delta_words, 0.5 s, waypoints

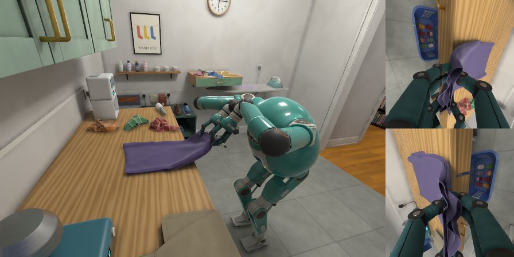R 73 469 863, -69 69 -23, 67 72 18, 0, tips 0 -10 146, 12 6 148, -12 7 148. L 119 445 755, -60 79 -10, -77 -61 -21, 0, tips 0 10 146, 12 -5 148, -12 -4 147. Base. Camera 1433, 1 44 90, 100 -3 0

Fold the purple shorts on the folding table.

R right 29 up 43 away 10 tipaway 2 tipright 9t500530482i500476486m500475486 L right 26 up 37 away 6 tipright 2t500470482i500525486m500521488 B500500500
